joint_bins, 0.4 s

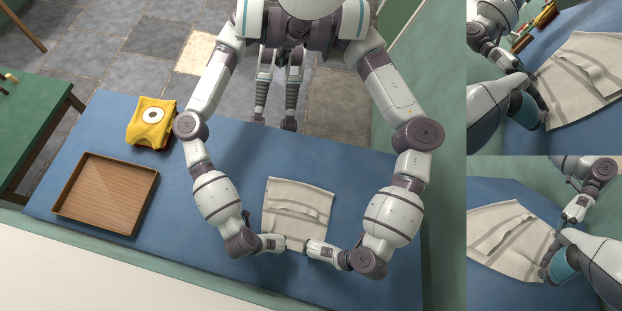R joints 110 23 -82 59 114 -68 -58, 871 -19 22, -10 3 -99, 6 100 2, 0, tips 23 47 152, 26 69 154, 9 56 78. L joints 118 29 -101 55 133 -67 -91, 901 143 21, 10 -3 -99, 22 98 -1, 0, tips 20 -53 150, 26 -66 153, 9 -56 79. Torso joints 352. Base. Camera 952 -145 1053, -39 -6 -92, -11 99 -2

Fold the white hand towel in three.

128 128 128 128 128 128 128 0 128 128 128 128 128 128 128 128 128 128 128 129 128 129 126 129 0 127 140 133 126 117 134 128 130 135 128 128 128 128
